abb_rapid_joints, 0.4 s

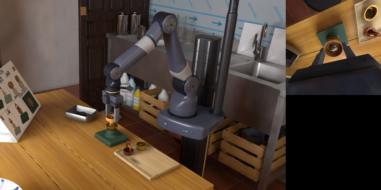R joints 21 33 90 0 58 -4, 470 -159 118, 0 0 -100, 30 95 0, 58. Torso joints 463. Camera 1556 733 786, -77 -52 -36, -57 82 6
MoveAbsJ [21.4,32.6,89.7,0.3,57.6,-4.0], vmax, fine, tool0;
g_MoveTo 58.4;
Set_torso [463.4];

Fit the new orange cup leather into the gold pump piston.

MoveAbsJ [21.4,33.6,90.4,0.3,56.0,-4.1], vmax, fine, tool0;
g_MoveTo 52.4;
